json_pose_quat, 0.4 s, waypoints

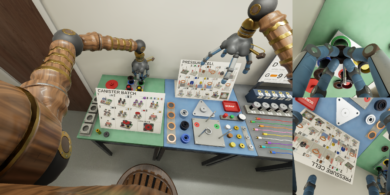R 750 -215 1236, 0 0 -100, 0 100 0, 195, tips 0 -110 179, 109 0 179, 0 109 179, -109 0 179. L 793 292 948, -1 0 -100, 2 -100 0, 20, tips 0 20 179, 20 0 179, 0 -20 179, -20 0 179. Base. Camera 108 23 1715, 54 18 -82, 31 -95 0
{"right": {"position": [0.750, -0.215, 1.236], "rotation": [0.001, 0.000, -1.000, 0.001], "gripper": 0.195, "thumb": [0.000, -0.110, 0.179], "index": [0.109, 0.000, 0.179], "middle": [0.000, 0.109, 0.179], "ring": [-0.109, 0.000, 0.179]}, "left": {"position": [0.793, 0.292, 0.948], "rotation": [0.000, -1.000, -0.008, 0.003], "gripper": 0.020, "thumb": [0.000, 0.020, 0.179], "index": [0.020, 0.000, 0.179], "middle": [0.000, -0.020, 0.179], "ring": [-0.020, 0.000, 0.179]}, "base": [0.000, 0.000, 0.000]}

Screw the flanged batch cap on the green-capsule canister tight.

{"right": {"position": [0.751, -0.215, 1.235]}, "left": {"position": [0.792, 0.292, 0.940], "rotation": [0.001, -0.980, 0.201, 0.000], "gripper": 0.022, "thumb": [0.000, 0.021, 0.179], "middle": [0.000, -0.021, 0.179]}, "base": [0.000, 0.000, 0.001]}
